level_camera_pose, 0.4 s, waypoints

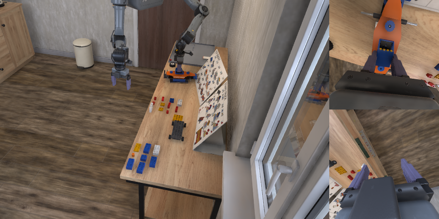R -229 901 1387, 0 100 0, -92 0 40, 94. L 167 1018 1842, 1 100 1, 0 1 -100, 41. Base. Camera 1885, 3 61 79, 100 -5 0
R443725597500600500408500540094 L542755711501600501500501400041 B500500500

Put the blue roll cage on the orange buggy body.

L542757711500600500500500400030
